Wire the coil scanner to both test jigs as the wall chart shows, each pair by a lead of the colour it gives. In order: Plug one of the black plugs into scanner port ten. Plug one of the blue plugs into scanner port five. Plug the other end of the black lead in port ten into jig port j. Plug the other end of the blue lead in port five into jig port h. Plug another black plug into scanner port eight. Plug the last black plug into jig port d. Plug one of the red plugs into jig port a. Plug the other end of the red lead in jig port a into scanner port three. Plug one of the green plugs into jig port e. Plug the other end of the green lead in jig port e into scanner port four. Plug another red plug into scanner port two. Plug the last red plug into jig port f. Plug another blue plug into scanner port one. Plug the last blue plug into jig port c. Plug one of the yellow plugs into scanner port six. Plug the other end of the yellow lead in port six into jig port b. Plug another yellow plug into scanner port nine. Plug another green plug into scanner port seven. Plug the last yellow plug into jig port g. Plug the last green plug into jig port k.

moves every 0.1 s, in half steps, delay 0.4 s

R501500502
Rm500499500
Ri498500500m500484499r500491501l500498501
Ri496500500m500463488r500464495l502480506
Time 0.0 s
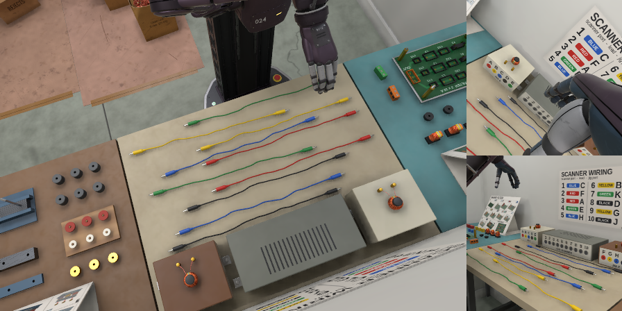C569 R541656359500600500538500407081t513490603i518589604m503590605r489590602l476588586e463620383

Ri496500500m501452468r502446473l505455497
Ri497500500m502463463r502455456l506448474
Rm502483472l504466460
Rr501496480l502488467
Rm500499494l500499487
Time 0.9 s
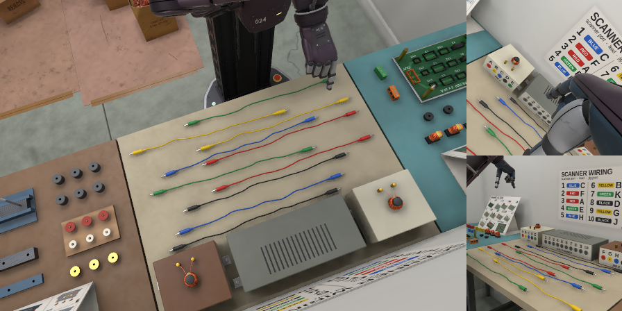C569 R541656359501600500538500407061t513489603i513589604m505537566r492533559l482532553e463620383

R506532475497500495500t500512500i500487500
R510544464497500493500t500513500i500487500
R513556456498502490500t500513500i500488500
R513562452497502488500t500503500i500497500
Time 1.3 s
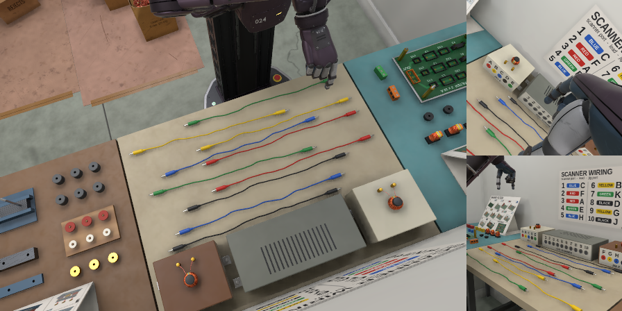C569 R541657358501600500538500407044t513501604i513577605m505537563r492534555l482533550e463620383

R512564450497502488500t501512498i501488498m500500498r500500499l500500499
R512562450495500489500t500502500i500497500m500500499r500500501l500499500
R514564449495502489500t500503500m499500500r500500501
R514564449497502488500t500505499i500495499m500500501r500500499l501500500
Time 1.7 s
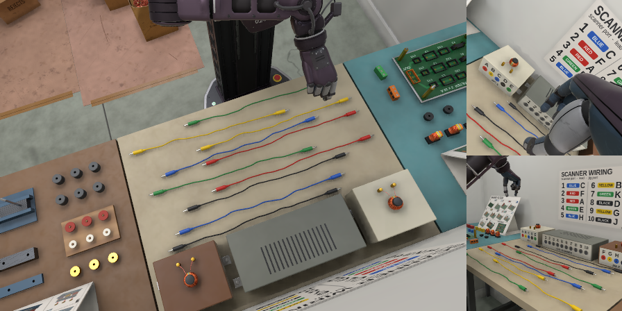C569 R543666351506600499537497407022t513515605i513562605m505537563r492534555l482533550e462623380

R512564450497502488500t501516496i502484495m500500498r500500497l501501498
R513564452497500488500t499499500i499502500m500500501r500500499l501500500
R513564452495500489500m500500501r500500501l500500501
R515564451495502489500t499491502e508542479
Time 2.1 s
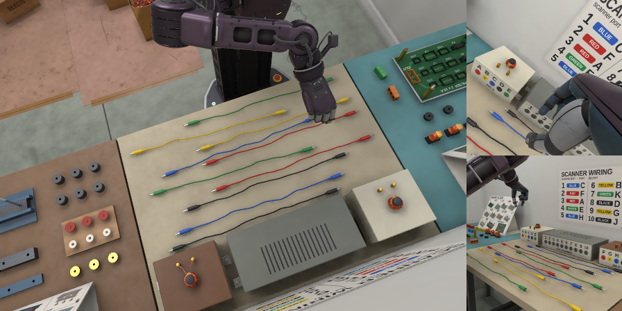C569 R546678340513599496536492407016t513519604i513558605m505537562r492534556l482532550e463631374

R512564450494502487500t500496501
R512558455495502489500
R509554458498500490500
R510544464496500491500
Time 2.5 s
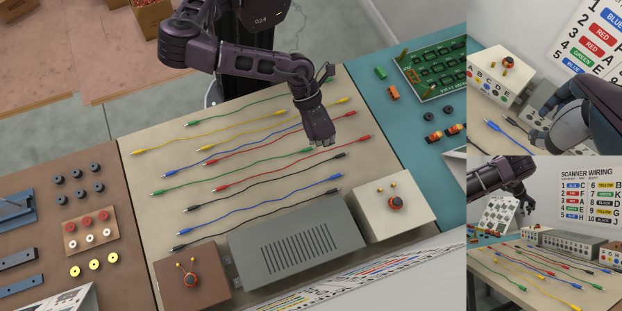C569 R548691330521598494535487407012t512522604i513557605m505537562r492534555l482533550e464640368

R509538472497500493500
R506528480497502495500
R507520486498502496500
R503512492
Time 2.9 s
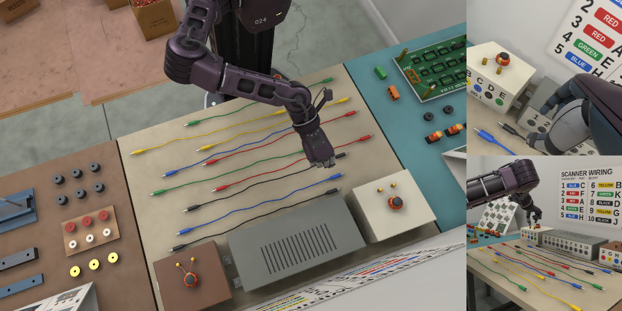C569 R550702321527596492533483407016t512519604i513559605m505537563r492534555l482533550e466649365

R503506496499500498500
Re500496500
R501498502
hold
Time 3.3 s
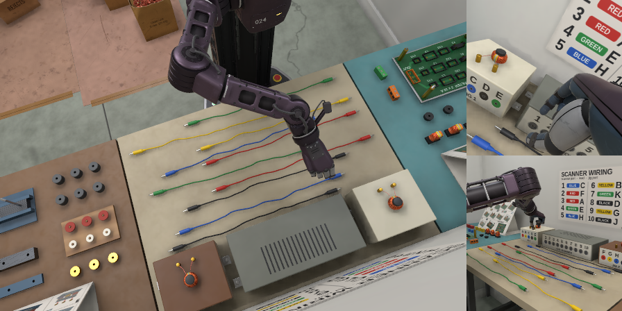C569 R552708317530595491532481407016t512519605i513559605m505537563r492534555l482533550e467654363

hold
hold
hold
R502496504
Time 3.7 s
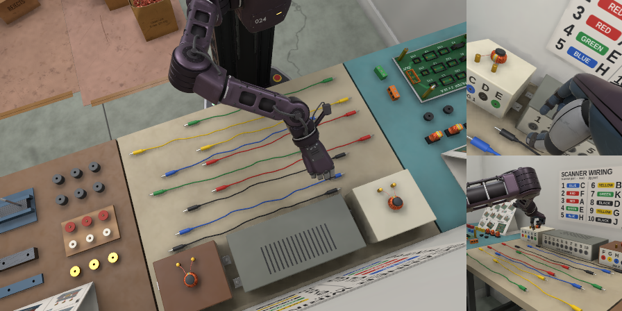C569 R552708316531595491532481407016t512519605i513559605m505537563r492534555l482533550e467654362

hold
hold
R502498504
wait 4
R501500502
Re499496498
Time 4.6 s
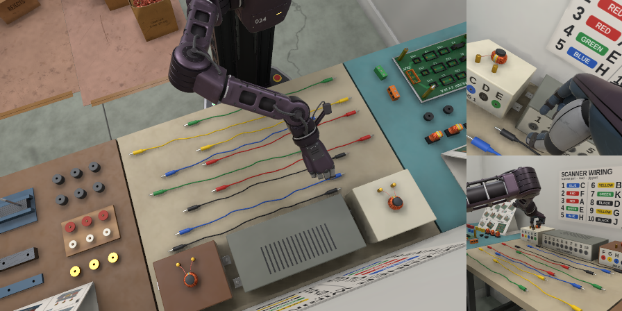C569 R552708317531595491531481407016t512519605i513559605m505537563r492534555l482533550e467654362

hold
Re501492497
Re501492497
Re502488495
Re502488495
Re502488495
Re505486496
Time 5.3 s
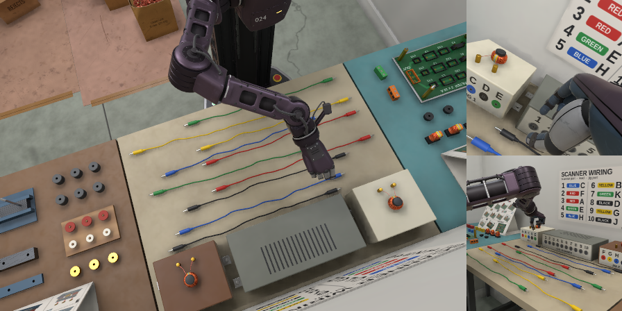C569 R552708317531595491531481407016t512519605i513559605m505537563r492534555l482533550e467654362

R501500502e504486494
Re504486494
Re502488495
Re505486496
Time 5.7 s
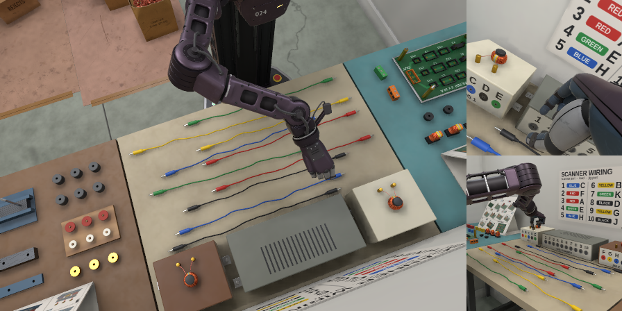C569 R552708317531595491531481407016t512519605i513559605m505537563r492534555l482533550e468651361

R502500504e505484496
Re505484497
Re505486497
Re505488497
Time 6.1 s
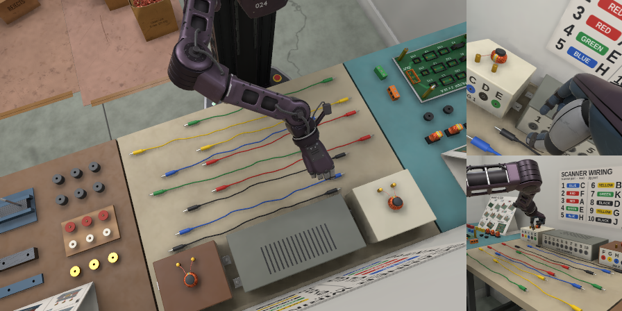C569 R552708316531595491531481407016t512519605i513559605m505537563r492534555l482533550e469648360

Re505484497
Re506488499
Re503494501
Re503494501
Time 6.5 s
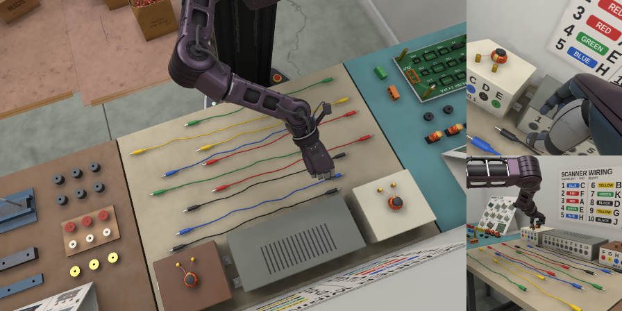C569 R552708317531595491531481407016t512519605i513559605m505537563r492534555l482533550e470645360

Re504488503
Re506486504
Re508488503
Re508488503
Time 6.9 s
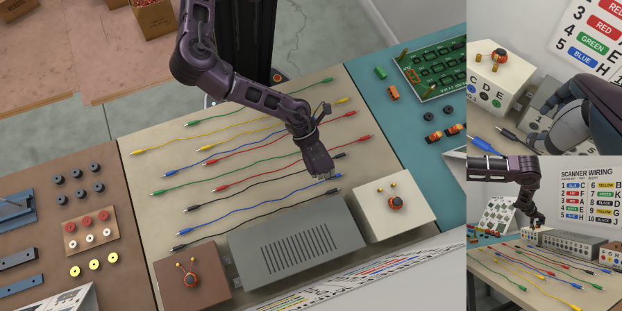C569 R552708317531595491532481407016t512519605i513559605m505537563r492534555l482533550e471643359

Re508488503
Re506490504
Re505488506
Re508488507
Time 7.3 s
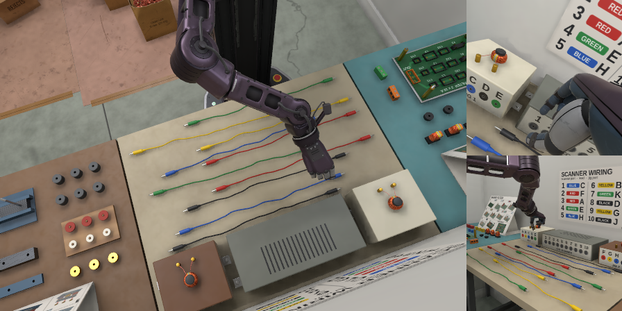C569 R552708317531595491531481407016t512519605i513559605m505537563r492534555l482533550e472641360

R502496504e510488506
hold
Re504494503
Re504494503
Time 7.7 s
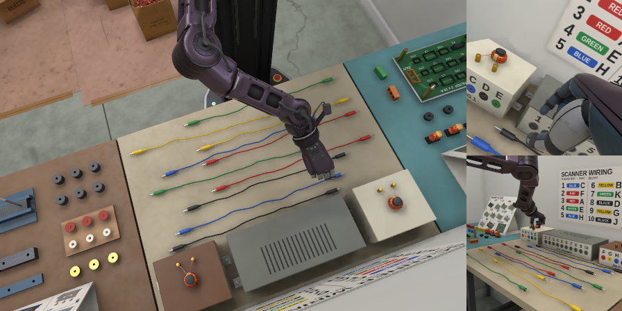C569 R552708317531595491532481407016t512519605i513559605m505537563r492534555l482533550e474639360

hold
Re502496504
hold
hold
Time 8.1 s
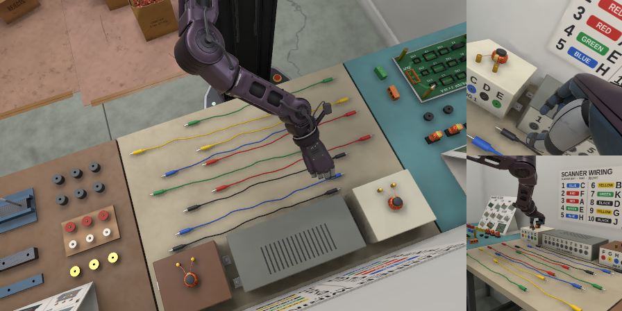C569 R552708317531595491532481407016t512519605i513559605m505537563r492534555l482533550e475637361

hold
hold
hold
R499498503
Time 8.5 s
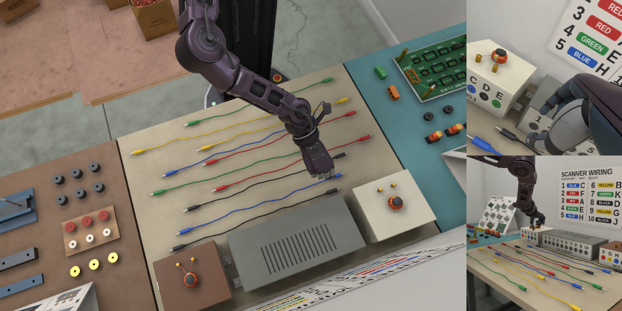C569 R552708317531595491531481407016t512519605i513559605m505537563r492534555l482533550e476636362

R498498501 B500500501
R496498502 B500500502
R496498500500502500500 B500499503
R494498501 B500499504
R491498500 B500499505
R489498501498502501500 B500499506
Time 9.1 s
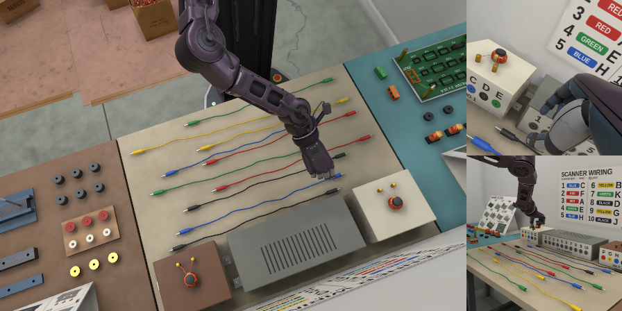C569 R552708317531595491532481407016t512519605i513559605m505537563r492534555l482533550e476636362

R488498499498504501500 B500499506
R487498500500504500500 B500499507
R484498499500504500500 B501499508
R484498499500504500500 B501499510
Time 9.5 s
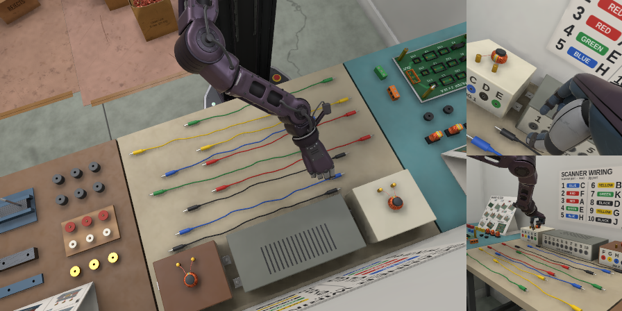C569 R552708317531595491532481407016t512519605i513559605m505537563r492534555l482533550e476636361

R481500498500504500500 B500499511
R479498497500504500500 B500498511
R477498498500504500500 B500498512
R474498497500506500500 B501498512
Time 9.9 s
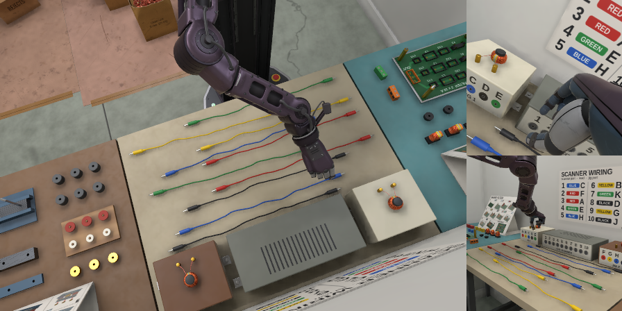C569 R552708317531595490531480407016t512519605i513559605m505537563r492534555l482533550e475636361

R474500497500506500500 B500498513
R474498497500506500500 B500498514
R471498496500506500500e480494500 B500498516
R470498497500508500500 B501497516
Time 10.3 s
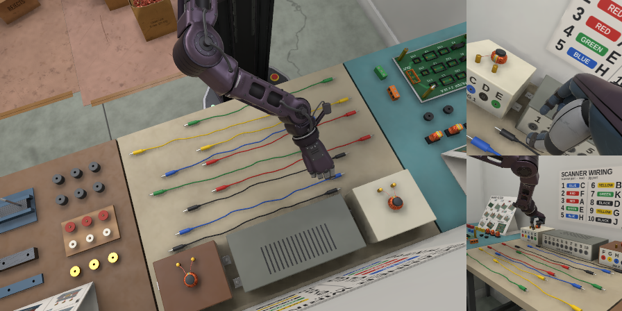C569 R552708317531595491532480407016t512519605i513559605m505537563r492534555l482533550e475636359

R469498495498508501500 B501497517
R466500494500508500500 B501497517
R464498495500506500500 B500497518
R463498496500508500500 B500497519
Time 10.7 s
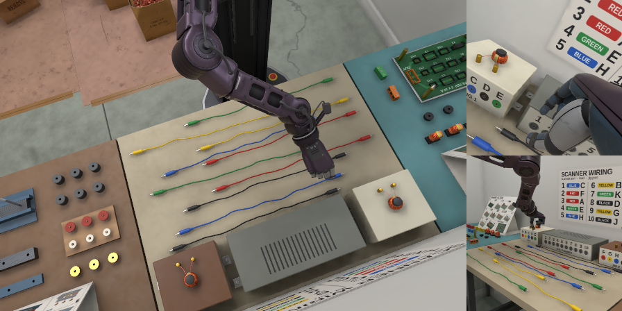C569 R552708317531595491532481407016t512519605i513559605m505537563r492534555l482533550e475636358

R461498496500508500500 B501497520
R461498496500508500500e473494499 B501497520
R461500492500508500500 B501497521
R459500493500510500500 B500497521
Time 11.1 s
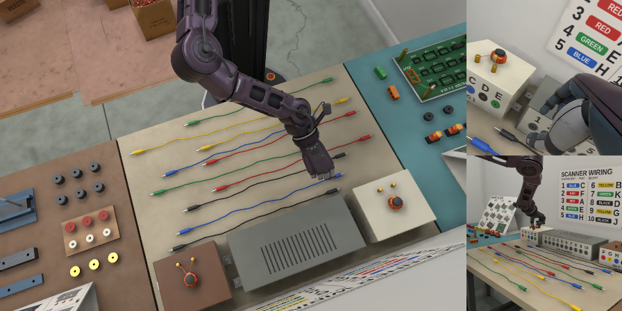C569 R552708316531595491532480407016t512519605i513559605m505537563r492534555l482533550e474636356

R457498494500510500500 B501497522
R455498495498510501500 B501497522
R455498495498510501500 B501496523
R455500493500510500500 B500496524
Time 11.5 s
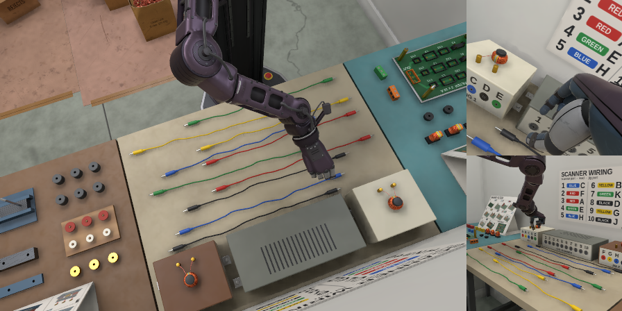C569 R552708317531594491532480407016t512519605i513559605m505537563r492534555l482533550e474635353

R455500493500510500500 B500496524
R453498494500510500500e469490504 B501497524
R453498494500510500500 B501497524
R452498492500510500500 B501496525
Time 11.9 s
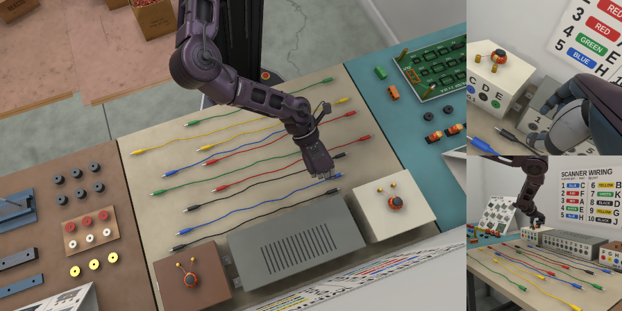C569 R552708317531595490531480407016t512519605i513559605m505537563r492534555l482533550e474635351

R452502492501512502500 B501496525
R447500492500512500500 B501496526
R449500491500510500500 B501496526
R450498493500510500500 B501496526
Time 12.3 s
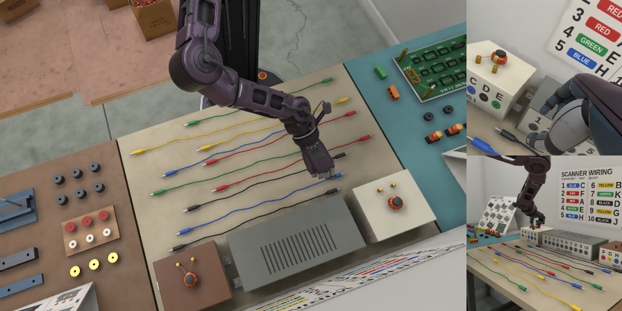C569 R552708317531594491532480407016t512519605i513559605m505537563r492534555l482533550e474633348

R447498492500512500500 B501496526
R447498492500512500500 B500496526
R449498491498512501500 B500496526
R447498492500512500500 B501496527
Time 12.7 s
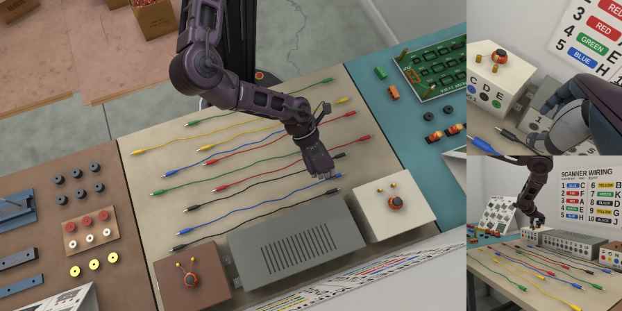C569 R552708317531594491532480407016t512519605i513559605m505537563r492534555l482533550e475633346

R447500492500512500500 B501496527
R447500492500510500500e466488503 B501496527
R449500491500510500500 B501496527
R447498492500512500500 B501496527
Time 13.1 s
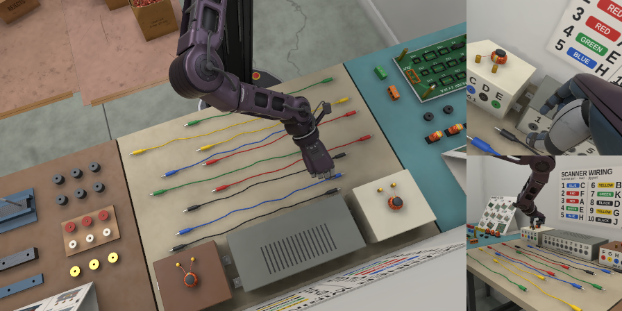C569 R552708317531594490531480407016t512519605i513559605m505537563r492534555l482533550e475632344

R447498492501512502500 B501496527
R447500492499512503500 B501496526
R447500492500510500500 B501496526
R450500493500510500500 B500496526
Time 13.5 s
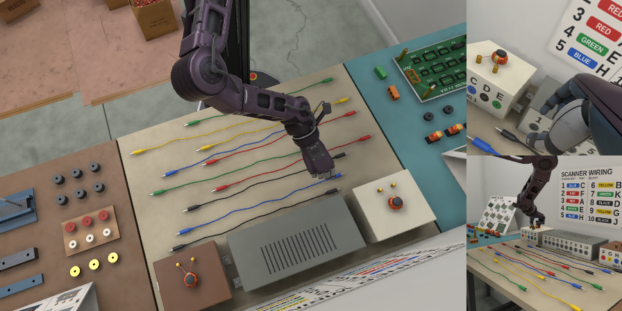C569 R552708317532594491532480407016t512519605i513559605m505537563r492534555l482533550e477630341

R448498493500512500500 B500496527
R449498491500512500500 B501496526
R449498491500512500500 B501496526
R451500490500510500500 B501496525
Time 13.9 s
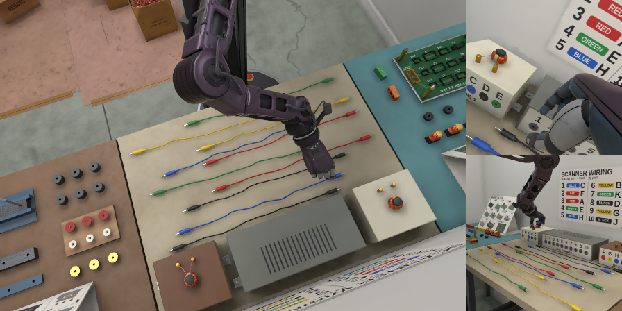C569 R552708317531595491532480407016t512519605i513559605m505537563r492534555l482533550e478629339

R452500492500510500500 B501496525
R453500494500510500500 B501496524
R453500494498510501500 B501496524
R452498492498510501500 B500496524
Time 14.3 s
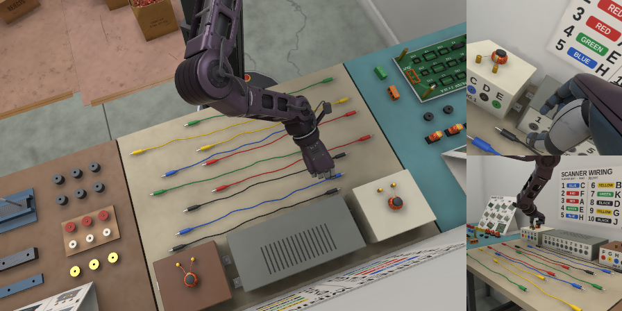C569 R552708317531595491531481407016t512519605i513559605m505537563r492534555l482533550e480627337

R455498493500510500500 B500496524
R455500493500510500500 B501496523
R455500493500510500500 B501497522
R459500493500510500500 B501497522
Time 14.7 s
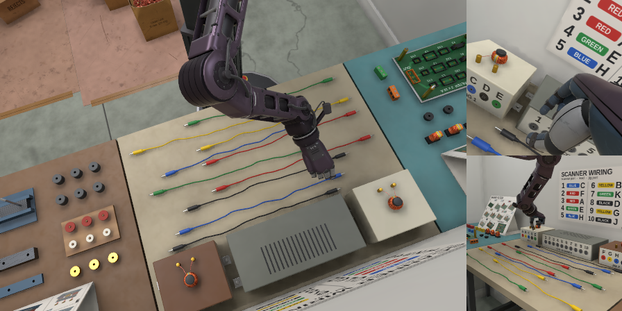C569 R552708317531594490532480407016t512519605i513559605m505537563r492534555l482533550e482625335

R460500495501510502500 B501497522
R460498495500510500500 B501497521
R461500492500508500500 B500497520
R462500494500508500500 B500497520
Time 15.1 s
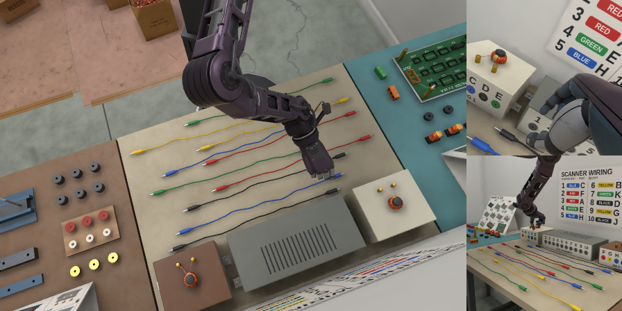C569 R552708317531594490532480407016t512519605i513559605m505537563r492534555l482533550e484623333

R462500494500508500500 B500497519
R464498495500508500500 B501497518
R466498494498508501500 B501497518
R467498496498508501500 B501497517
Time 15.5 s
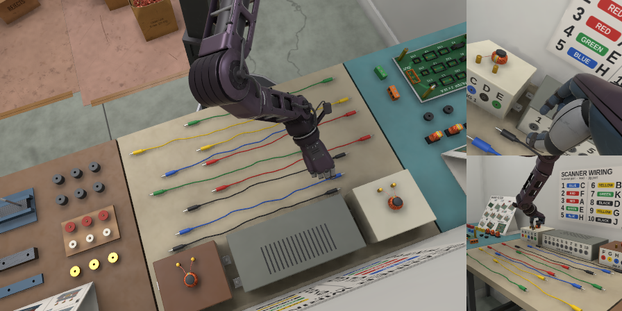C569 R552708317531594491532480407016t512519605i513559605m505537563r492534555l482533550e487621332

R469500495500506500500 B500498516
R471500496500506500500 B500498515
R471500496500506500500 B500498515
R474500497500506500500 B501497514
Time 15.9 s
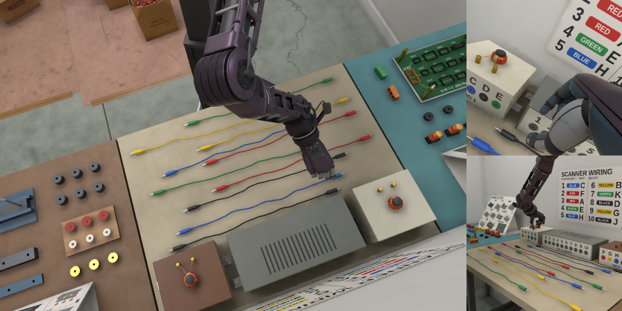C569 R552708317531594490531480407016t512519605i513559605m505537563r492534555l482533550e490619331

R476500496501506502500 B501498513
R478498495501506502500 B500498512
R479498497 B500498511
R479498499500504500500 B500498511
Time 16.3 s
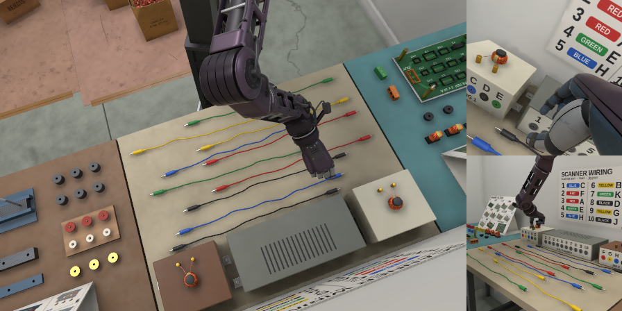C569 R552708317532594490532480407016t512519605i513559605m505537563r492534555l482533550e493618331

R481500498500504500500 B500499510
R486500498500504500500 B500499509
R486498498498504501500 B501499507
R487498500 B501499506
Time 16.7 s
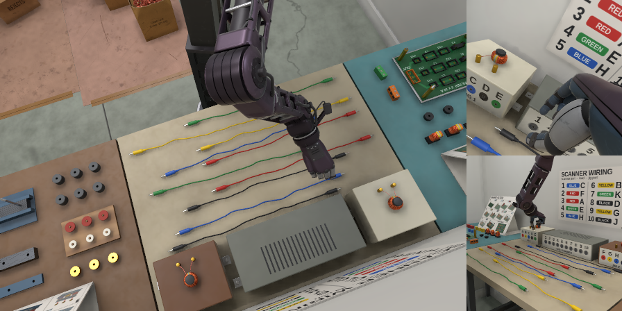C569 R552708317531595491532481407016t512519605i513559605m505537563r492534555l482533550e495616330

R488500499500502500500 B500499506
R491500500500502500500 B500499506
R491500500 B500499504
R494500501500502500500 B500500503
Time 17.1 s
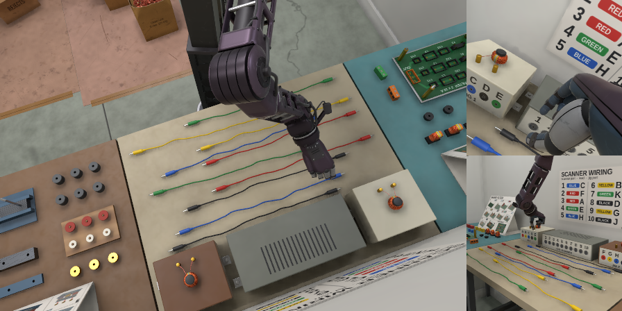C569 R552708317531595490532480407016t512519605i513559605m505537563r492534555l482533550e497616330

hold
R499498503 B500500502
hold
hold
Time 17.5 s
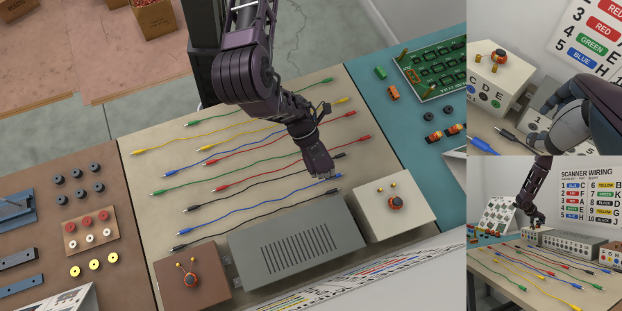C569 R552708317531595490532480407016t512519605i513559605m505537563r492534555l482533550e498615329

hold
R503504501
R504512498
R505522496
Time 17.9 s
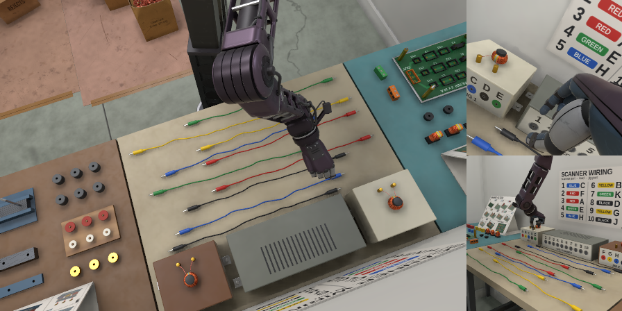C569 R552708317531595491532481407016t512519605i513559605m505537563r492534555l482533550e498615329

R506530493
R508538489
R508546489
R510550489
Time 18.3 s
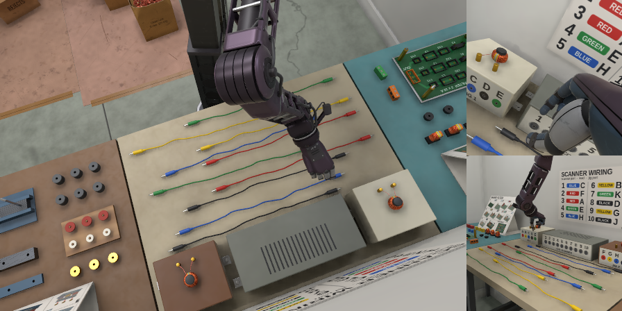C569 R552709316531595491532481407016t512519605i513559605m505537563r492534555l482533550e499615329

R510550489
R511546490e533540504
R510542493e518538505
R507534497
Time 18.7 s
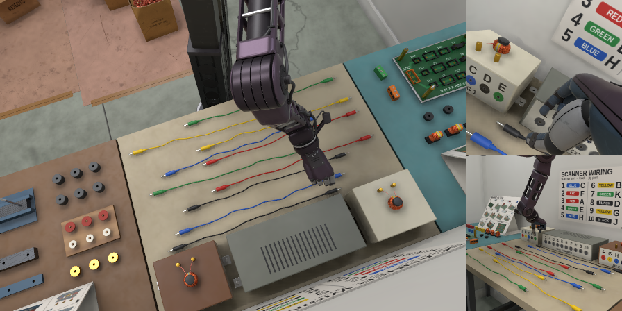C569 R553717314531595491532481407016t512519605i513559605m505537563r492534555l482533550e505620329

R505528497e503530505
R508518498
R504516500
hold
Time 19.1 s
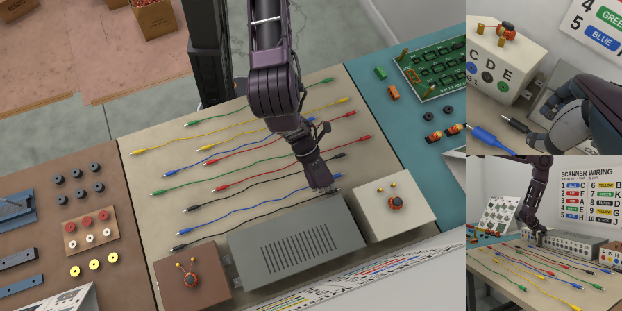C569 R555726312531595491532481407016t512519605i513559605m505537563r492534555l482533550e511628329

R501502502
hold
hold
hold
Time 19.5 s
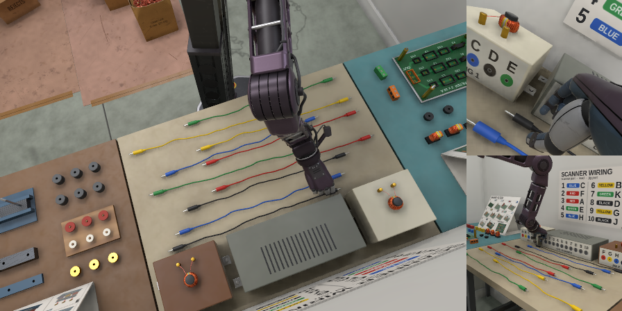C569 R556730311531595491532481407016t512519605i513559605m505537563r492534555l482533550e512632330

hold
hold
R503500501
hold
R504500503
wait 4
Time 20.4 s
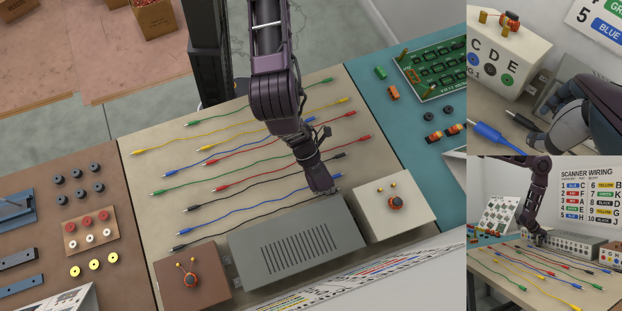C569 R556730311531595491532481407016t512519605i513559605m505537563r492534555l482533550e512633330

Re490504502
hold
Re479508503
hold
Re477510502
Re477510502
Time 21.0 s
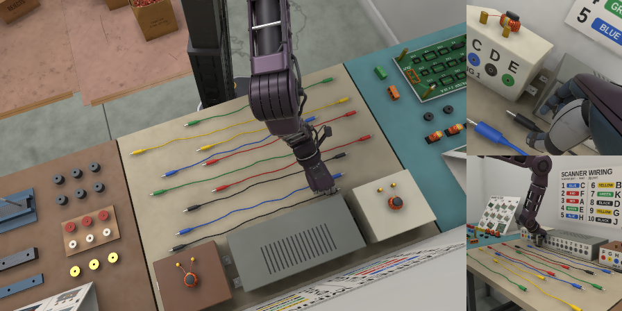C569 R557730312531595491532481407016t512519605i513559605m505537563r492534555l482533550e512633330

Re471512505
Re474512506
Re470514507
Re467518509
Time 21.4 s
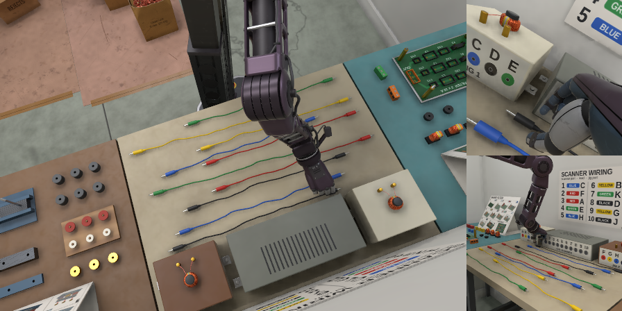C569 R557730311531595491532480407016t513519605i513559605m505537563r492534555l482533550e508634330

Re461522512
Re455528517
R501498502499500498500e447534523
Re442542532
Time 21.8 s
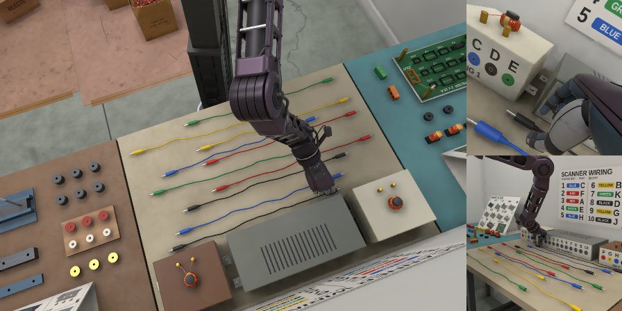C569 R557730312531595491532481407016t513519605i513559605m505537563r492534555l482533550e503636331

Re440550537
Re444554544
Re447560552
Re455560554
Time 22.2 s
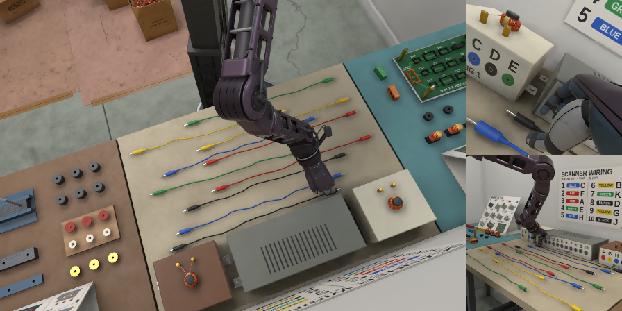C569 R557730312531595491532481407016t513519605i513559605m505537563r492534555l482533550e495641334

Re462562560
Re470562563
Re481556558
hold
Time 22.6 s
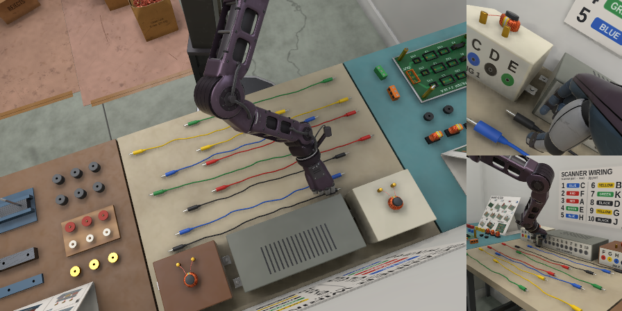C569 R556730311531595491532481407016t513519605i513559605m505537563r492534555l482533550e483650342

hold
hold
hold
hold
